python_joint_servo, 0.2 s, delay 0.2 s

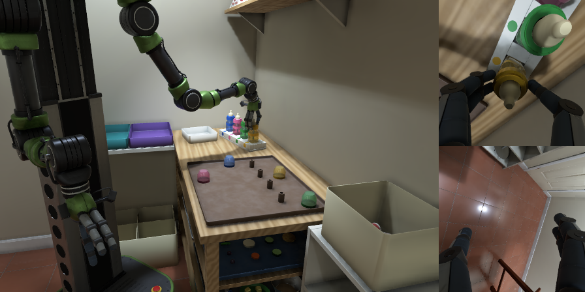R joints 14 -11 117 0 -103 0, 471 -320 907, 66 -17 -73, 71 -18 68, 126, tips 0 -75 146, 12 74 147, -12 74 147. L joints 67 26 76 -11 -63 -163, 301 790 928, 1 0 -100, 13 99 0, 49, tips 0 33 145, 12 -33 147, -12 -34 147. Torso joints 696. Base. Camera 994 -642 1350, -51 80 -32, 84 54 0
right.servo_j([0.248, -0.201, 2.045, -0.002, -1.794, 0.005])
right.gripper.move(0.126)
right.move_thumb(0.000, -0.075, 0.146)
right.move_index(0.012, 0.074, 0.147)
right.move_middle(-0.012, 0.074, 0.147)
left.servo_j([1.173, 0.452, 1.330, -0.190, -1.105, -2.842])
left.gripper.move(0.049)
left.move_thumb(0.000, 0.033, 0.145)
left.move_index(0.012, -0.033, 0.147)
left.move_middle(-0.012, -0.034, 0.147)
torso.move(0.696)
base.move(0.000, 0.000, 0.000)

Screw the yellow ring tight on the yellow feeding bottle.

left.servo_j([1.132, 0.482, 1.285, -0.422, -1.205, -2.455])
left.gripper.move(0.061)
left.move_thumb(0.000, 0.039, 0.145)
left.move_index(0.012, -0.038, 0.147)
left.move_middle(-0.012, -0.038, 0.147)
